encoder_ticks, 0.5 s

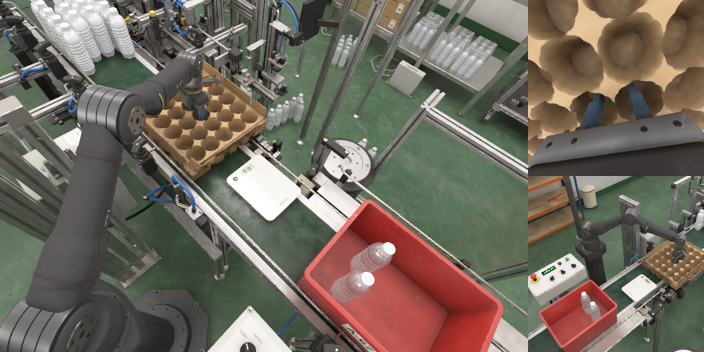R joints -32 68 40 0 73 31, 659 393 35, 0 0 -100, 0 -100 0, 44. Camera 244 -265 846, 43 30 -85, 69 -72 9
1688,2820,2498,2048,2875,2405,44

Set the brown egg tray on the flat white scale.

1688,2819,2498,2048,2875,2405,0
